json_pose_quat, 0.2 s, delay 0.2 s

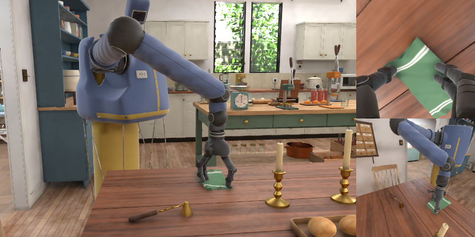R 690 -159 22, -1 0 -100, -100 -3 1, 88, tips 0 -56 176, 15 55 178, -15 55 178. Camera 1307 -1169 464, -62 77 -16, 78 63 0
{"arm": {"position": [0.690, -0.159, 0.022], "rotation": [0.004, 0.719, -0.695, -0.002], "gripper": 0.088, "thumb": [0.000, -0.056, 0.176], "index": [0.015, 0.055, 0.178], "middle": [-0.015, 0.055, 0.178]}}

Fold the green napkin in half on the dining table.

{"arm": {"position": [0.695, -0.158, 0.019], "gripper": 0.109, "thumb": [0.000, -0.067, 0.176], "index": [0.015, 0.064, 0.178], "middle": [-0.015, 0.064, 0.178]}}
